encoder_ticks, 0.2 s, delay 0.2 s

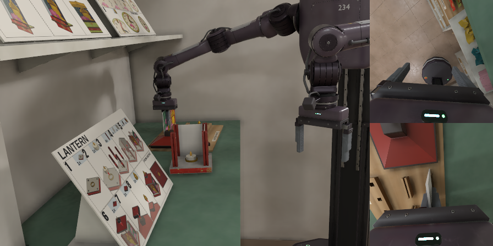R joints 39 75 -61 32 -69 10 -167, 294 -739 65, 0 0 -100, 54 -84 0, 3. L joints 84 33 -93 89 -83 -5 145, 503 143 160, 0 0 -100, 0 -100 0, 110. Torso joints 829. Base. Camera 1336 541 479, -65 -72 -25, -73 68 -7
2497,2905,1359,2410,1261,2166,145,3,3001,2427,986,3060,1103,1990,3703,110,829,0,0,2048

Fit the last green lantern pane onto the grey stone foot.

2485,2934,1372,2457,1253,2164,171,0,3001,2429,986,3062,1103,1990,3703,110,829,0,0,2048
